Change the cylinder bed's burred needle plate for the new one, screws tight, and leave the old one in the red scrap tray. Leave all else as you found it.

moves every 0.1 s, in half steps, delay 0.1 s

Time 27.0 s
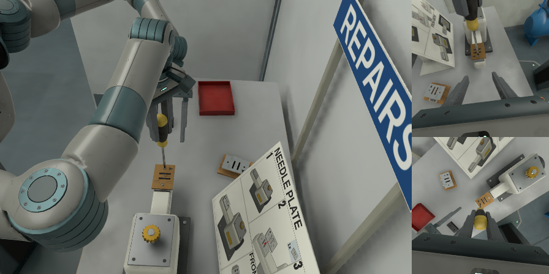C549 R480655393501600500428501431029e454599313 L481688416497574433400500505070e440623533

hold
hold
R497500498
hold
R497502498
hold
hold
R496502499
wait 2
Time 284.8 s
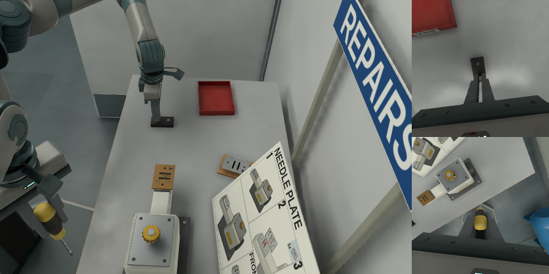C549 R435648329500600500433500425029e418597248 L468711462500600500500500400008e433623537

hold
L497498501
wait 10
L498500499
hold
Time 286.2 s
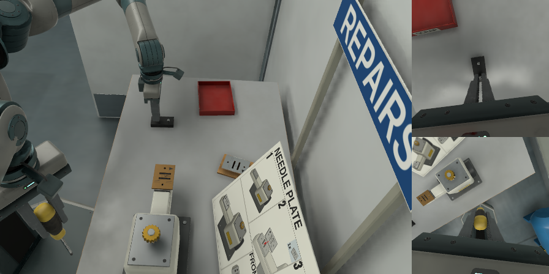C549 R435648329500600500433500425029e418597248 L467711463500600500500500400008e433622537

hold
L498500499
L500502500
L498504499
hold
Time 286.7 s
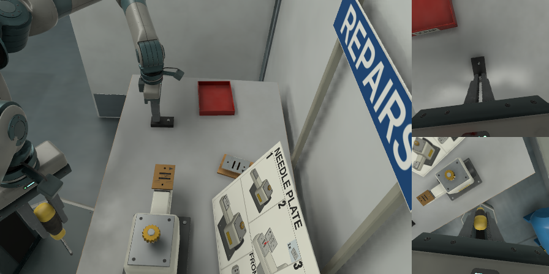C549 R435648329500600500433500425029e418597248 L468712463500600500500500400008e433623537

L497502498
L497502498
L498502499
L498502499
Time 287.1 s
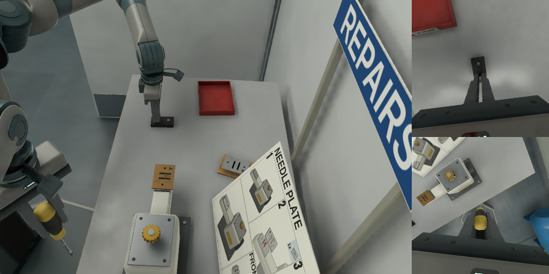C549 R435648329500600500433500425029e418597248 L468713463500600500500500400008e433623537

hold
L497500498
L496500499
hold
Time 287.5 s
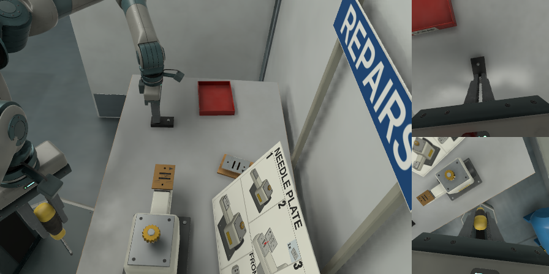C549 R435648329500600500433500425029e418597248 L468713462500600500500500400008e433623537

L498500499
L500500500
L500502500
hold
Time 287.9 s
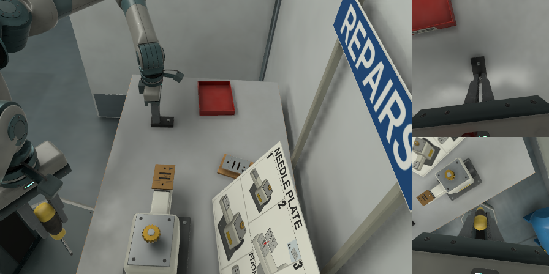C549 R435648329500600500433500425029e418597248 L468714463500600500500500400008e433623537

L498498499
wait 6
L497496501
hold
hold
hold
L498498499500500500512
hold
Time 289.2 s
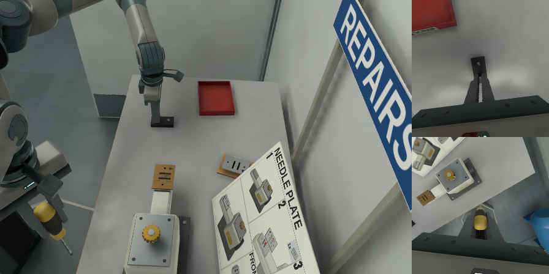C549 R435648329500600500433500425029e418597248 L467713463500600500500500400009e433623537

hold
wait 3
L498490499
L500482500500500500503
L500468500
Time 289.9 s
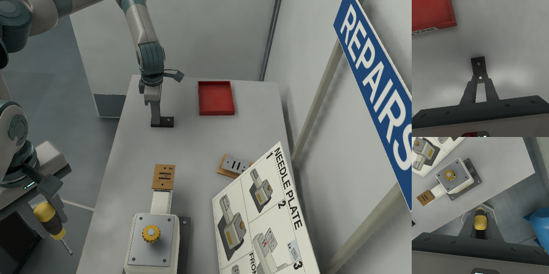C549 R435648329500600500433500425029e418597248 L468713463500600500500500400020e433623537

L498458499500502500503
L497450493501506498500
L499448487500512500504
L505450474500520500500
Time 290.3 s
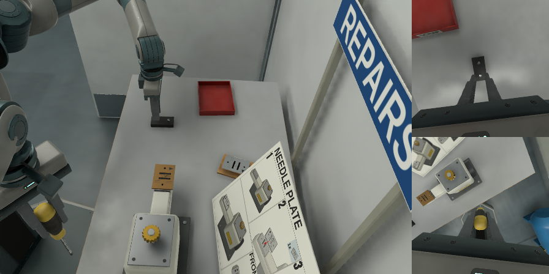C549 R435648329500600500433500425029e418597248 L468707463500600500499500400026e432621538

L509458465500528500505
L512464457500534500500
L512466457500538500504
L512466457500538500500
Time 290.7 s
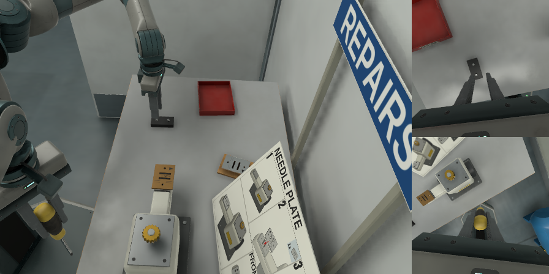C549 R434648329500600500433500425029e418597248 L469700458500600500487500401035e437622535

L513468456500538500505
L515470452500536500500
L515470452500536500505
L515468452500536500500
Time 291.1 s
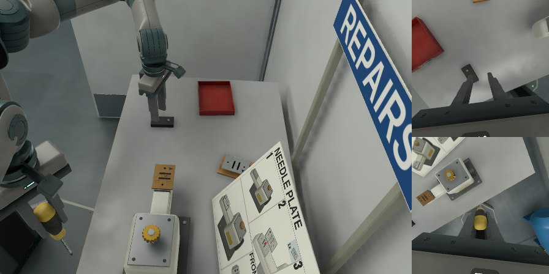C549 R434648329500600500433500425029e418597248 L472694450500600500462500407044e444623530

L514466454501538498504
L511466455501538498500
L511466455500538500505
L510468456500536500500e545494458
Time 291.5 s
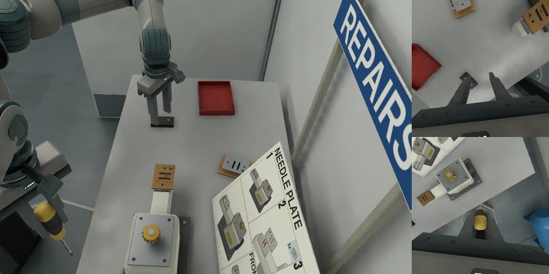C549 R435648329500600500433500425029e419597248 L475689442500600500442500418053e452624524

L511470455500536500503
L510474449500538500500
L508478441500538500503
L508484431500538500500
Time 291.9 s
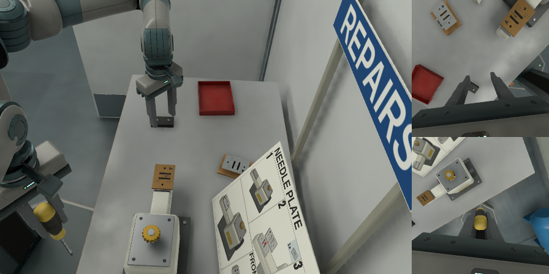C549 R434648329500600500433500425029e419596248 L477684434500600500426500433061e460624517

L507488425500536500500
L503494420500536500500
L499496418500536500505
L499498418501538498500
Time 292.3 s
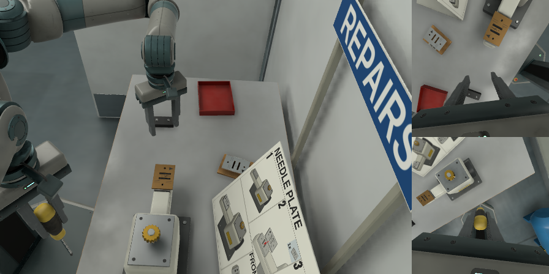C549 R435648329500600500433500425029e419596248 L478682422499600500413500451064e469625506

L499498418499538497500
L501498416498538499500
L502496415498536499505e541500417
L502498415500536500500
